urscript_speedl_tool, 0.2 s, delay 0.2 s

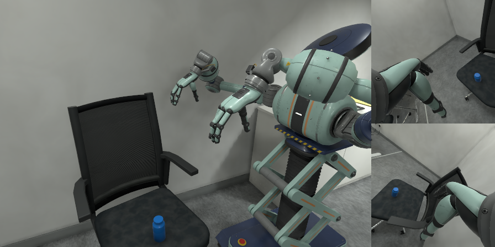R 0 373 1095, 0 100 0, -92 0 -40, 96, tips 15 -12 123, 21 106 124, 4 106 125, -13 107 122. L 128 306 621, 0 100 0, 91 0 40, 96, tips 15 12 123, 21 -106 124, 4 -106 125, -13 -107 122. Camera 1388, 0 41 91, 100 0 0

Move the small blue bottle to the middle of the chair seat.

speedl(in_tool([-0.004, -0.002, 0.052, 0.00, 0.00, 0.00]), a=5) # right
rq_move(0) # right
set_thumb([0.000, 0.000, 0.000]) # right
set_index([0.000, 0.000, 0.000]) # right
set_middle([0.000, 0.000, 0.000]) # right
set_ring([0.000, 0.000, 0.000]) # right
speedl(in_tool([0.003, -0.001, 0.057, 0.00, 0.00, 0.00]), a=5) # left
rq_move(0) # left
set_thumb([0.000, 0.000, 0.000]) # left
set_index([0.000, 0.000, 0.000]) # left
set_middle([0.000, 0.000, 0.000]) # left
set_ring([0.000, 0.000, 0.000]) # left
